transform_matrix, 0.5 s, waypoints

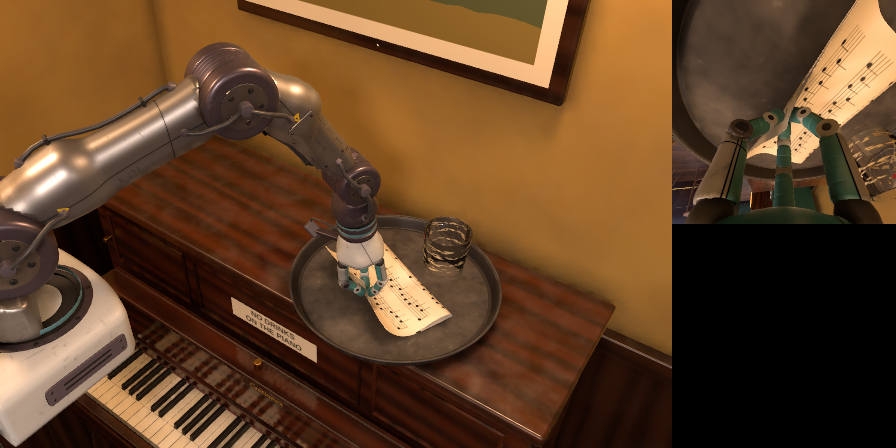R 475 -207 1156, 12 -6 -99, 89 -43 14, 3, tips 0 -7 123, 8 5 123, -8 5 124. Camera -166 -610 1892, 63 46 -63, 59 -81 1
matrix: 0.431 0.894 0.122 0.475 0.902 -0.427 -0.062 -0.207 -0.003 0.137 -0.991 1.156; gripper: 0.003; thumb: 0.000 -0.007 0.123; index: 0.008 0.005 0.123; middle: -0.008 0.005 0.124

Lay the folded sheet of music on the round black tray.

matrix: 0.431 0.894 0.124 0.475 0.902 -0.427 -0.062 -0.208 -0.003 0.139 -0.990 1.157; gripper: 0.033; thumb: 0.000 -0.028 0.122; index: 0.025 0.014 0.123; middle: -0.024 0.014 0.122
